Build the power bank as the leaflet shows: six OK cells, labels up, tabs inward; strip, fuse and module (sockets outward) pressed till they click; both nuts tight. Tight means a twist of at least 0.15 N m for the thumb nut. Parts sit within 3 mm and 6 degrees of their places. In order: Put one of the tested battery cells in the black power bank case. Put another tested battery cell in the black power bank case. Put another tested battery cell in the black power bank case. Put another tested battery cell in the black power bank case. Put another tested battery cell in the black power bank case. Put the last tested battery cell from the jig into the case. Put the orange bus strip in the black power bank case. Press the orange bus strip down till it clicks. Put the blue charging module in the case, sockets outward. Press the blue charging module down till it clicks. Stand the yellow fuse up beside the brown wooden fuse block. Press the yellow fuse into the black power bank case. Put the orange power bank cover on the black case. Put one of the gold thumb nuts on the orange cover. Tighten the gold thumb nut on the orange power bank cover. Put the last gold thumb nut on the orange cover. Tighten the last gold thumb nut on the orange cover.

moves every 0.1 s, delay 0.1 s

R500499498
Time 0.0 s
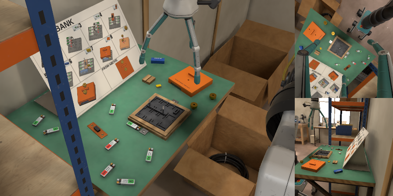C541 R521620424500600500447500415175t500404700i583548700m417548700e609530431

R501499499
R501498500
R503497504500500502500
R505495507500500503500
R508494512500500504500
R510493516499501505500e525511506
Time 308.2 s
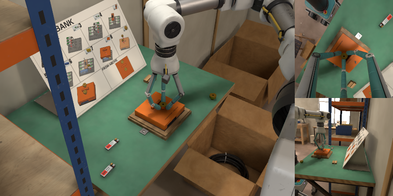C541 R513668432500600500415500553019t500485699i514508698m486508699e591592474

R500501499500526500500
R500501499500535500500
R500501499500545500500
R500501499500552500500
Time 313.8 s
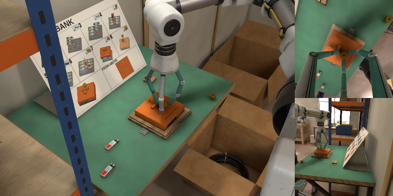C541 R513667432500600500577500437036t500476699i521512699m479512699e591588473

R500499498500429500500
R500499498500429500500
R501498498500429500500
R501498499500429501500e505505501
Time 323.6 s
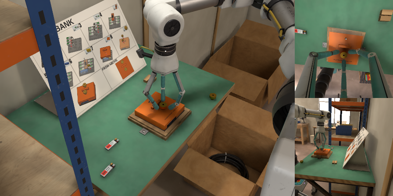C541 R513667432500600500581500558036t500476700i521512700m479512700e591590473

R501499499500431500500
R501499498500431500500
R500499498500431500500
R500499498500431500500e504502501
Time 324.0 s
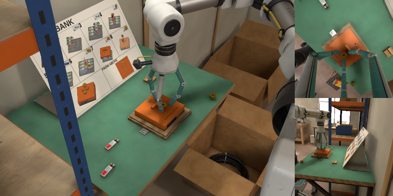C541 R513667432500600500519500598036t500476700i521512700m479512700e591591473

R500499499500431500500
R500499499500431500500
R500500499500430500500
R500501499500436500500
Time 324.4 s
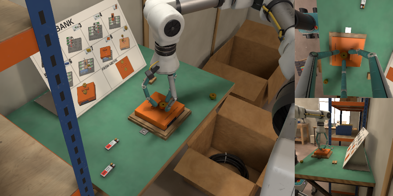C541 R513667432500600500455500589036t500476700i521512700m479512700e591591473

R500502499500446500500e504504501
R500502498500462500500
R500501498500478500500
hold
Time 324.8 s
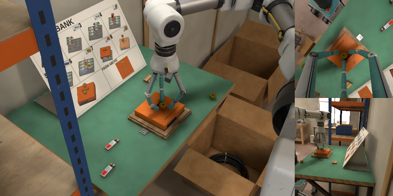C541 R513668432500600500408500538036t500476700i521512700m479512700e591593474

R500499499500496500500
hold
R500499499
hold
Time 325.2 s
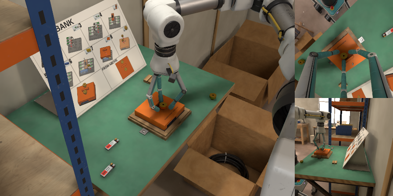C541 R513668432500600500404500530035t500476700i521512700m479512700e591593474

Rt500506500i495497500m505498500
Rt500511500i490494500m510495500
Rt500503499i496497499m504498499
Rt500506498i492495497m508495497
Rt500510496i488493495m512493495
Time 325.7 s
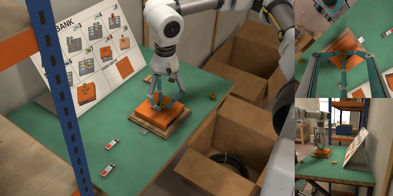C541 R513668432500600500404500530023t500482699i515509700m485509699e591593474

Rt500509497i490494496m510494496
R501499498500504500500t500506498i493496497m507496497
R500499498500510500500
R500499498501517500500m507496498
R500499498501523500500
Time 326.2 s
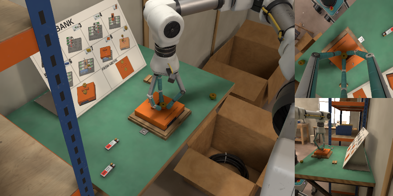C541 R513668432500600500405500531020t500484699i514508699m486508698e591593474

R500499498500531500500
R500499499500542500500e504497500
R500499499500550500500
R500499498500555500500
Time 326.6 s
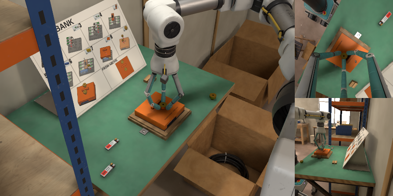C541 R513668432500600500420500560020t500484699i514508699m486508699e591593474

R500499498500557500500
R500499498500558500500
R500499498500559500500e504497500
R500500498500559500500
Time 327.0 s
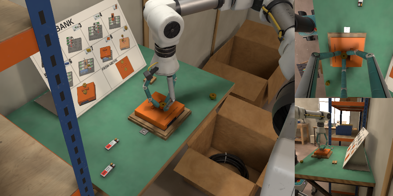C541 R513668432500600500468500595020t500484699i514508699m486508699e591592474

R500499498501559500500
R500499498501558500500
R500499499500558500500
R500499499500558500500e503500500
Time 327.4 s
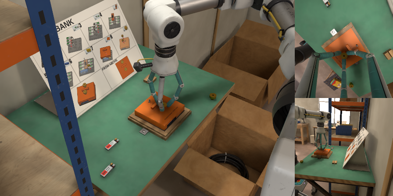C541 R513668432500600500531500595020t500484698i514508699m486508699e591591473

R500499499500559500500
R500499499500559500500
R500499499500559500500e505496500
R501499499501559500500
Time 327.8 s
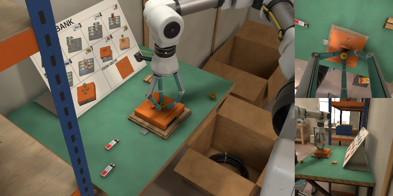C541 R513668432500600500581500558020t500484698i514508699m486509699e591591473

R500499499501558500500
R500499499501558500500
R500499499500558500500
R500499498500559500500
